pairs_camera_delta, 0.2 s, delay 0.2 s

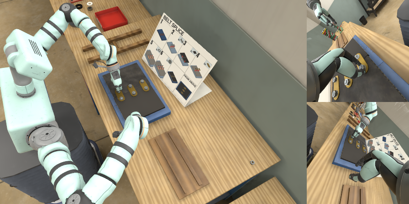R -75 103 998, 0 55 83, -3 -83 55, 17, tips 13 19 105, 13 60 105, 5 36 62. L -184 -64 1217, 0 54 84, -45 -75 48, 5, tips 14 -27 104, 14 -51 106, 5 -38 53. Base. Camera 1887, 0 -55 -83

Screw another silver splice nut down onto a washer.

R: position x=+0 y=+0 z=-1 grip=+1 thumb thumb_x=+0 thumb_y=+0 thumb_z=+0 index index_x=+0 index_y=+0 index_z=+0 middle middle_x=+0 middle_y=+0 middle_z=+0 | L: position x=+0 y=+0 z=-1 rotation rx=-1.1 ry=+20.5 rz=+31.7 grip=-5 thumb thumb_x=+0 thumb_y=-9 thumb_z=-3 index index_x=+2 index_y=+12 index_z=-4 middle middle_x=+0 middle_y=+0 middle_z=+1 | base forward=+0 left=+0 turn_left=+0.0
